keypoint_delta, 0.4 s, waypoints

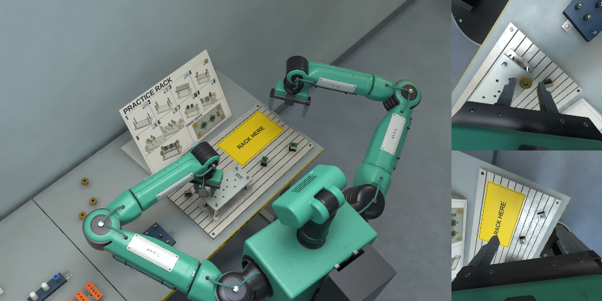R 283 1422 1173, -1 100 0, 97 1 -24, 110. L -6 1506 876, 1 100 -1, -97 1 23, 42. Base. Camera 1616, 4 82 57, 100 -4 0

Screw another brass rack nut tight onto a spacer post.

R500500500 L410490499500500475500500529 B500500500
